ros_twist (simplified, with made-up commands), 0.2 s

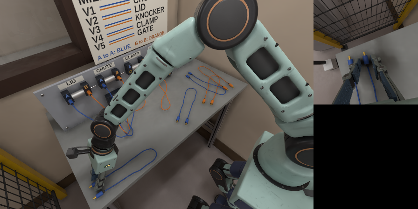R 487 390 826, 11 39 -91, 96 -28 0, 30. Camera 179 384 1420, 46 -51 -72, -77 -64 -4

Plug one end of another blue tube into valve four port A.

twist: {linear: {x: -0.001, y: 0.001, z: -0.002}, angular: {x: 0.00, y: 0.00, z: 0.00}}
gripper: {position: 0.000}
